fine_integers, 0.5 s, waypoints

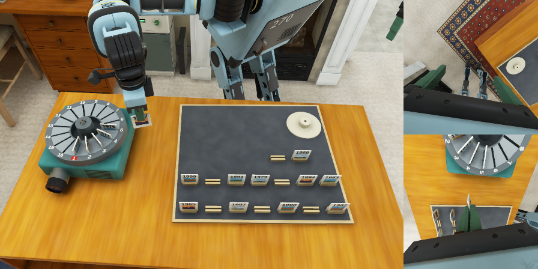R 207 -646 207, 0 0 -100, -94 35 0, 2. L 407 145 285, 0 0 -100, 0 -100 0, 110. Base. Camera 736 -804 818, -50 34 -80, 56 83 0
20730,-64591,20715,17971,-25762,9,190,40708,14518,28499,31403,25,18,11000,0,0,0

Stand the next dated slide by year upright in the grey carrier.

11154,-69445,20605,18737,-25149,-21,0,40728,14509,28397,31409,22,-1,11000,-12,-13,-1
